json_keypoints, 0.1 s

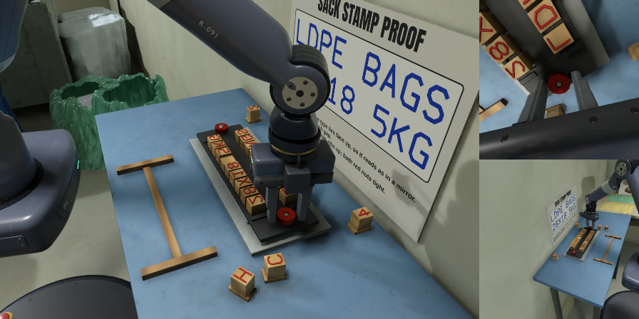R 535 -150 51, 0 0 -100, 100 -9 0, 36. Camera 387 -552 460, 15 80 -59, 98 -18 -1
{"arm": {"points": [535.3, -150.1, 171.4, 506.9, -147.1, 51.5, 563.1, -152.0, 51.3]}}

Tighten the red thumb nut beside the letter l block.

{"arm": {"points": [534.8, -150.0, 171.4, 509.2, -161.5, 51.4, 560.5, -137.9, 51.5]}}
